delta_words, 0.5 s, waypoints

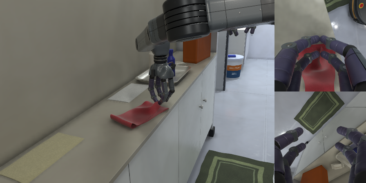R 547 196 1310, 0 100 0, -95 0 -31, 79, tips 22 -49 176, 22 49 176, -22 49 176, -22 -49 176. L 85 439 1022, 0 100 1, 64 1 -77, 0, tips 22 7 176, 22 -10 176, -22 -10 177, -22 10 177. Camera 1320, -2 36 93, 100 7 0

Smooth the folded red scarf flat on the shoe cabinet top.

R right 0 open 1t500500500i500501500m500501500r500499500 L right 1 up 1t500480492i500525489m500527488r500474488
